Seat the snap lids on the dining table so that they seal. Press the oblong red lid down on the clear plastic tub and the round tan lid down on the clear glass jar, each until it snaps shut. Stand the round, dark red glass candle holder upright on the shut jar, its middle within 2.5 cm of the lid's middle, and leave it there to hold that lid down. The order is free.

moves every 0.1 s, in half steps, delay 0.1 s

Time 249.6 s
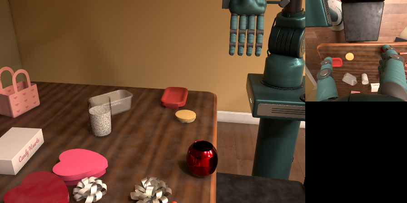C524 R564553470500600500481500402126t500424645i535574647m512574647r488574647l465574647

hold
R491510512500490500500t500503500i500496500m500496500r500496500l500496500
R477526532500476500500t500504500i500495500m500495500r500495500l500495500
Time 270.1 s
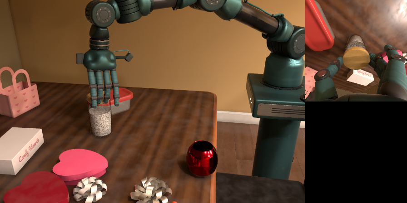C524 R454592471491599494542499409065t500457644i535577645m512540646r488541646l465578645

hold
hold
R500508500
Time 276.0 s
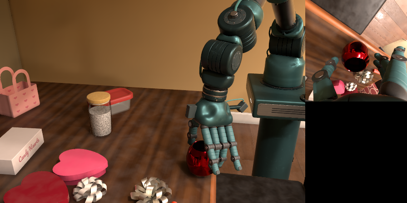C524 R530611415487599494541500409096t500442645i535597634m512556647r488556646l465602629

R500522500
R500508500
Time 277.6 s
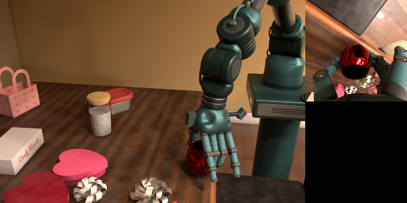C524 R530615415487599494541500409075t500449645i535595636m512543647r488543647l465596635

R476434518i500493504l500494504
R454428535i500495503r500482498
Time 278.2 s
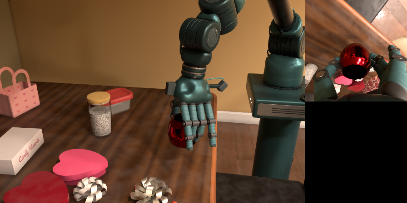C524 R516597426487599494541500409075t500449644i535583643m512543647r488543647l465586641

R419450558
R419448558l500496502
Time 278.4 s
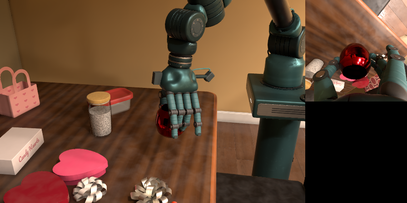C524 R508592431487599494541500409075t500449644i535580644m512543647r488543647l465583643

R416448558l500496502
R418450557
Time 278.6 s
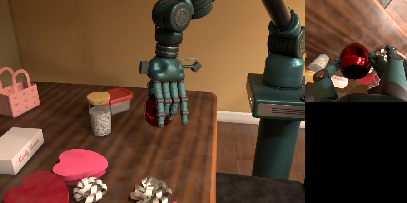C524 R500587437487599494541500409075t500449644i535579645m512543647r488543647l465581644

R416450558
R417452559
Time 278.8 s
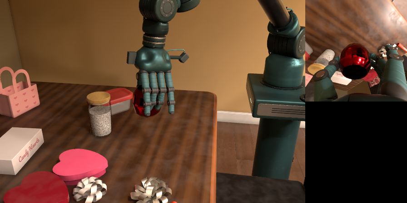C524 R492582443487599494541500409075t500449644i535579645m512543647r488543647l465579645

R416458561
R414464562
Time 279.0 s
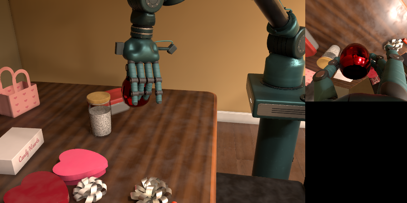C524 R484578449487599494541500409075t500449645i535579645m512543647r488543647l465579645

R414472559
R413484560
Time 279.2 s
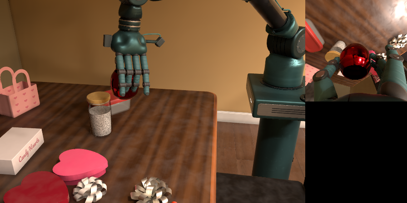C524 R475574455487599494541500409075t500449645i535579645m512543647r488543647l465579645

R420492557
R428498551
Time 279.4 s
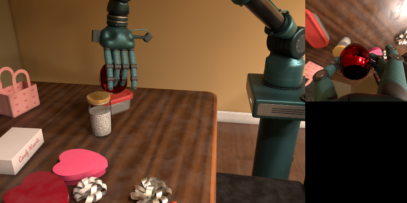C524 R467573461487599494541500409075t500449645i535579645m512543647r488543647l465579645

R440500543
R449502536
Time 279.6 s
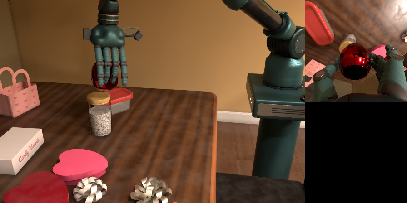C524 R460573466487599494541500409075t500449645i535579645m512543647r488543647l465579645

R466500525
R482500513
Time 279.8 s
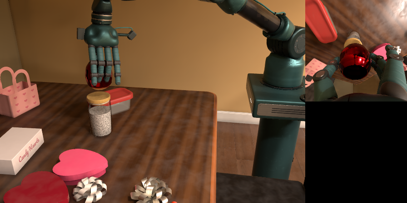C524 R455573469487599494541500409075t500449645i535579645m512543647r488543647l465579645

hold
hold
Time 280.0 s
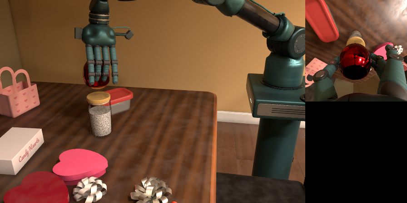C524 R454573470487599494541500409075t500449645i535579645m512543647r488543647l465579645

hold
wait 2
R499512498502500499500
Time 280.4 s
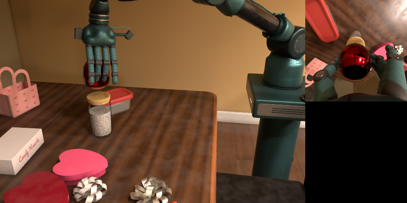C524 R454573470487599494541500409075t500449645i535579645m512543647r488543647l465579645

R498526497500500497500
R499536498
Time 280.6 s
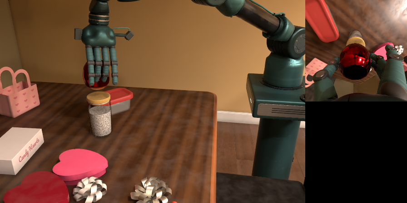C524 R454574470488599495541500409075t500449645i535579645m512543647r488543647l465579645

R498530501
R500522500
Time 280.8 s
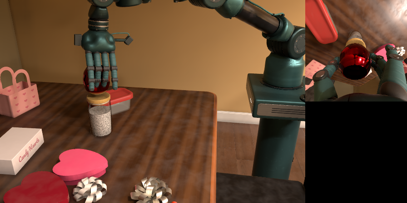C524 R454578470488599494541500409075t500449645i535579645m512543647r488543647l465579645

R500518500
hold
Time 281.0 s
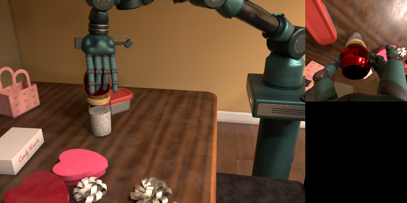C524 R454580470488599494541500409075t500449645i535579645m512543647r488543647l465579645

R500502500
hold
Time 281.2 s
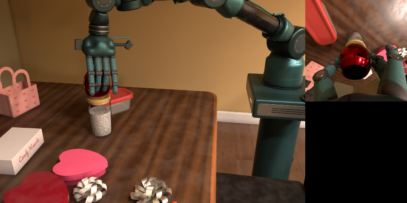C524 R454581470488599494541500409075t500449645i535579645m512543647r488543647l465579645

hold
R500502500t500511500m500491499r500491499
Rt500499500m500500501r500500501
Rm500501500r500501500
hold
Rt500499500m500501500r500501500
Rm500501500
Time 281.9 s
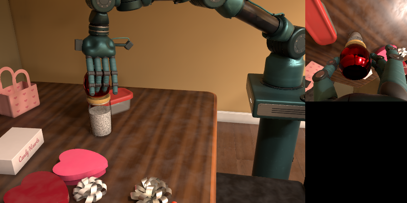C524 R454581470488599494541500409080t500447644i535579645m512545647r488545647l465579645

Rt500495501i500502499m500505500r500505500l500502499
Rt500488501i500512493m500511500r500511500l500512493
Rt500487500i500517489m500514500r500514500l500514492
Rt500491500i500516489l500514492
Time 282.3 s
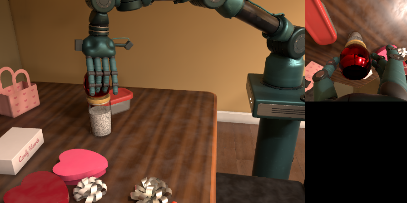C524 R454581470488599494541500409088t500443645i535582643m512550647r488549647l465582643

Rt500496499i500512491l500512491
Rt500499499i500508494l500510492
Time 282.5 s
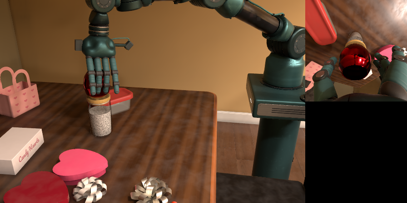C524 R454581470488599494541500409103t500436645i535594636m512558647r488558647l465592638

R503484500t500501499i500505496l500504496
R507454502t500502500l500503498
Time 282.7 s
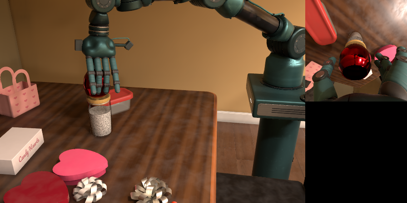C524 R454581470488599494541500409106t500435645i535600631m512560647r488559647l465597634

R520426510t500502500
R539414518i500501499l500504497
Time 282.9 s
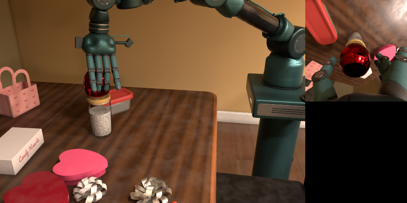C524 R454578470488599494541500409105t500436644i535602630m512560647r488560647l465597634

R562420529i500502498l500504496
R576438535
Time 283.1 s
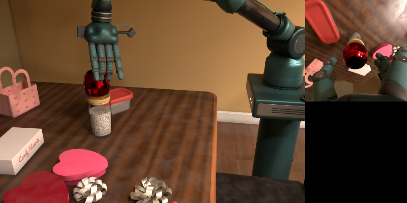C524 R457570471488599494541500409104t500437644i535601631m512560647r488560647l465600632

R580456537l500503497
R574466535
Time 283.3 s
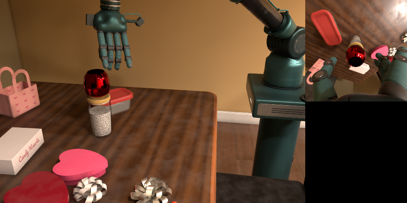C524 R465563475488599494541500409104t500437644i535601631m512560647r488560647l465599632

R564472529
R551478524
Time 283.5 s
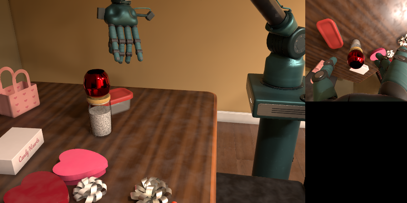C524 R472559478488599494541500409104t500437645i535601631m512560647r488560647l465600632

R538486517l500504496
hold
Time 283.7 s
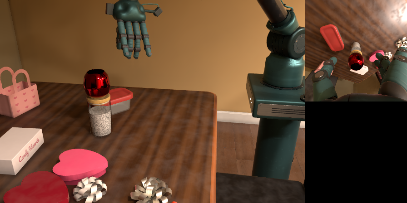C524 R478557481488599494541500409104t500437645i535601631m512560647r488560647l465600632

hold
hold
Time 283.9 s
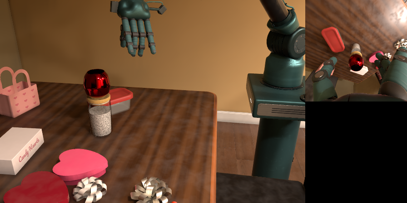C524 R480556482488599494541500409104t500437645i535601631m512560647r488560647l465600631

hold
hold
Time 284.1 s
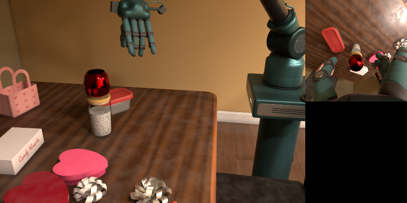C524 R480556482488599494541500409104t500437645i535601631m512560647r488560647l465600631

hold
hold
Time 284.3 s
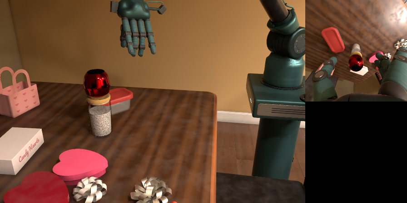C524 R480556482488599494541500409104t500437645i535601631m512560647r488560647l465600631

hold
hold
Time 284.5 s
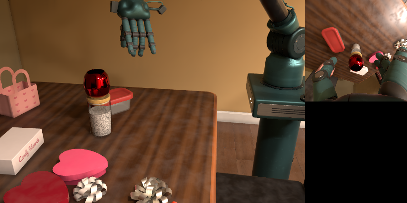C524 R480556482488599494541500409104t500437645i535601631m512560647r488560647l465600631

hold
hold
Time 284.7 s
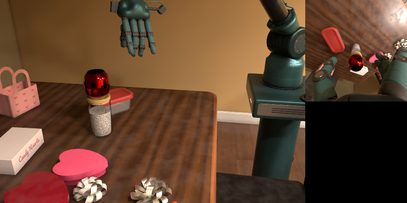C524 R480556482488599494541500409104t500437645i535601631m512560647r488560647l465600631

done
